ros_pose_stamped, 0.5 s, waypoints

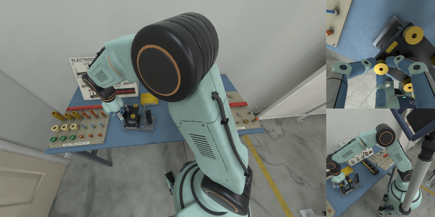R 427 269 1008, 0 0 -100, -31 -95 0, 19, tips 0 -17 146, 16 9 146, -15 10 146. Base. Head -24 54. Camera 39 180 1520, 53 -24 -81, -41 -91 0
pose: {position: {x: 0.4273, y: 0.2687, z: 1.0080}, orientation: {x: -0.988, y: 0.156, z: 0.001, w: 0.001}}
gripper: {position: 0.0193}
thumb: {thumb_x: 0.0000, thumb_y: -0.0169, thumb_z: 0.1460}
index: {index_x: 0.0162, index_y: 0.0087, index_z: 0.1464}
middle: {middle_x: -0.0149, middle_y: 0.0095, middle_z: 0.1460}
base: {forward: 0.0000, left: 0.0000, turn_left: 0.000}
head: {pan: -0.419, tilt: 0.948}

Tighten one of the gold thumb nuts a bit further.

pose: {position: {x: 0.4271, y: 0.2688, z: 1.0085}, orientation: {x: -0.988, y: 0.155, z: 0.001, w: 0.002}}
gripper: {position: 0.0360}
thumb: {thumb_x: 0.0000, thumb_y: -0.0256, thumb_z: 0.1464}
index: {index_x: 0.0230, index_y: 0.0134, index_z: 0.1469}
middle: {middle_x: -0.0223, middle_y: 0.0136, middle_z: 0.1462}
base: {forward: 0.0001, left: -0.0001, turn_left: 0.000}
